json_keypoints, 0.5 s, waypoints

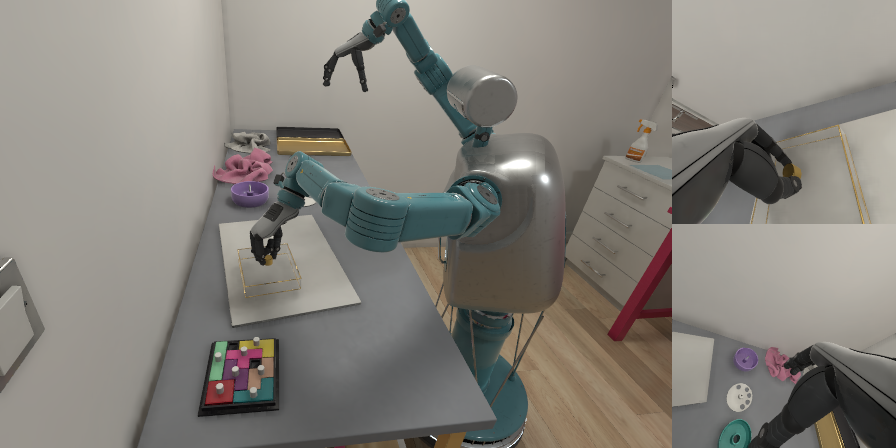R 543 16 407, 0 0 -100, 100 0 0, 96, tips 15 -12 123, 21 106 124, 4 106 125. L 535 434 73, 0 0 -100, -24 -97 0, 8, tips 16 -29 124, 16 -60 125, 6 -44 71. Camera 127 1035 584, 32 -81 -50, -91 -41 7
{"right": {"points": [542.5, 15.9, 527.5, 484.5, 15.9, 407.5, 600.5, 15.9, 407.5], "thumb": [15.0, -11.9, 123.1], "index": [21.2, 105.6, 124.3], "middle": [4.0, 106.2, 125.3]}, "left": {"points": [534.9, 434.1, 192.5, 531.3, 420.7, 72.5, 538.1, 447.6, 72.5], "thumb": [15.6, -29.3, 124.1], "index": [15.8, -60.4, 125.4], "middle": [6.4, -43.8, 71.4]}}

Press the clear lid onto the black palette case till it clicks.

{"right": {"points": [542.8, 15.9, 527.2, 484.7, 15.8, 407.2, 600.7, 15.8, 407.2]}, "left": {"points": [535.6, 434.9, 207.0, 532.9, 425.3, 87.0, 537.8, 444.7, 87.0], "thumb": [16.5, -42.4, 120.5], "index": [17.6, -47.5, 121.5], "middle": [6.5, -43.9, 65.7]}}
